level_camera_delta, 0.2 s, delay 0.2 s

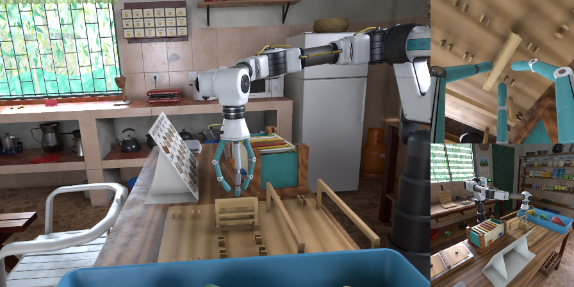R 45 359 834, 1 100 0, -6 0 100, 35, tips 0 -24 200, 21 12 200, -21 12 200. Base. Camera 496, -1 26 97, 100 4 0

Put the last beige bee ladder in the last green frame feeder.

R499527497500501501500t500500500i500500500m500500500 B500500500
